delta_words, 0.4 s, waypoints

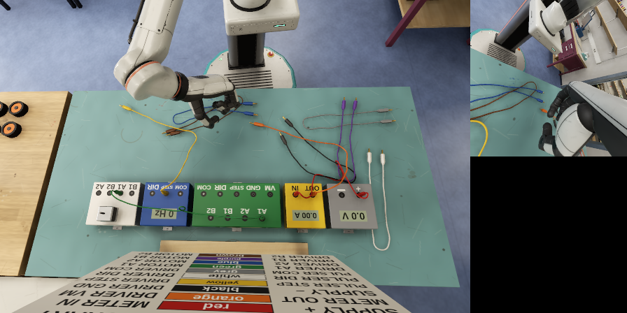R -70 660 345, 29 90 -34, 62 10 78, 5, tips 25 48 154, 26 86 156, 9 62 106, -14 57 94, -30 56 84. Base. Camera 774, -4 95 32, 100 5 0

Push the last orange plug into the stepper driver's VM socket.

R right 59 down 25 away 14 tipaway 14 ccw 11 tipleft 19 open 1t500500500i500500500m500500500r500500500l500500500 B500500500
